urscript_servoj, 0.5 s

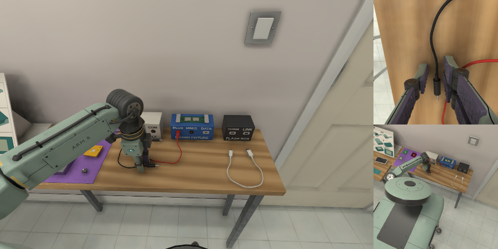R joints -84 95 82 122 -99 -94 53, 597 156 20, 0 0 -100, 100 -3 0, 23. Torso joints 577. Base. Head 0 41. Camera 240 0 514, 75 0 -66, 0 -100 0
servoj([-1.4729, 1.6619, 1.4232, 2.1368, -1.7264, -1.6477, 0.9275])
rq_move(205)
set_torso([0.577])
set_base([0.000, 0.000, 0.0000])
set_head([-0.0002, 0.7210])

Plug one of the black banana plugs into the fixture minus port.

servoj([-1.4426, 1.6619, 1.4194, 2.1618, -1.7304, -1.6451, 0.8724])
set_head([-0.0018, 0.7208])
